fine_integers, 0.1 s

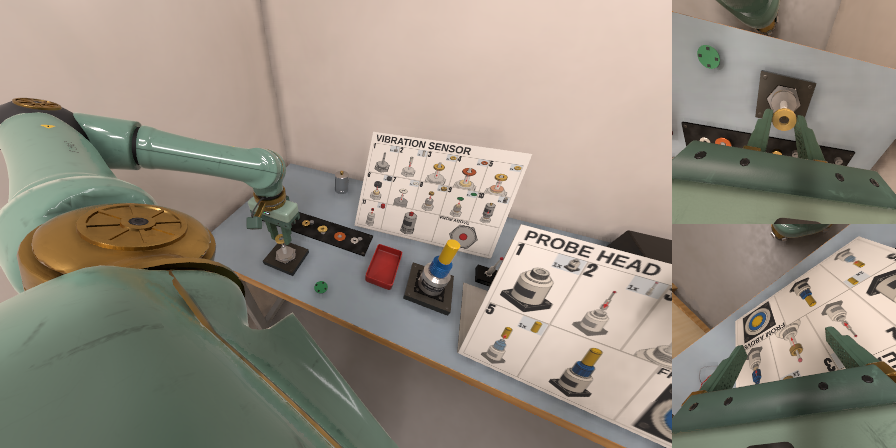R 547 -226 250, 0 0 -100, -5 100 0, 110. L 270 458 97, 0 0 -100, -39 92 0, 31. Base. Head 48 45. Camera 110 61 547, 47 53 -71, 74 -67 0
54745,-22592,24974,834,-31396,6,11000,27015,45810,9687,6215,-30787,-6,3134,0,0,0,8360,7839

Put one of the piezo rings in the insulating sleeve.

54747,-22606,24969,828,-31404,6,11000,27126,45898,9652,6212,-30790,-8,2761,14,-1,-3,8358,7838
